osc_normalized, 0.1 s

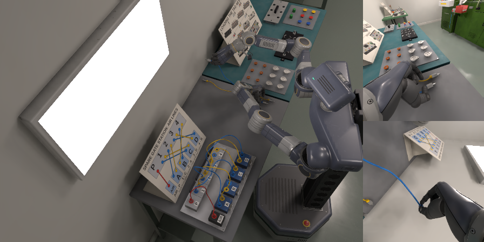R 570 -434 238, 77 -29 -57, 36 93 2, 0, tips 13 37 124, 16 57 126, 7 45 62, -10 43 56, -22 42 51. L 272 -332 37, -44 16 -88, 33 94 0, 9, tips 17 -30 107, 18 -64 108, 6 -43 74, -10 -40 66, -21 -39 60. Base. Camera 416 885 1633, 16 -53 -83, -98 -14 -11

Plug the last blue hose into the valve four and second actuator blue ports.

[0.000, 0.000, 0.000, 0.000, 0.000, 0.000, 1.00, 0.000, 0.000, 0.000, 0.000, 0.000, 0.000, 0.000, 0.000, 0.000, 0.000, 0.000, 0.000, 0.000, 0.000, 0.000, -0.007, 0.011, -0.049, 0.002, 0.002, 0.055, 0.82, 0.000, 0.000, 0.000, 0.000, 0.000, 0.000, 0.000, 0.000, 0.000, 0.000, 0.000, 0.000, 0.000, 0.000, 0.000, 0.000, 0.000, 0.000]
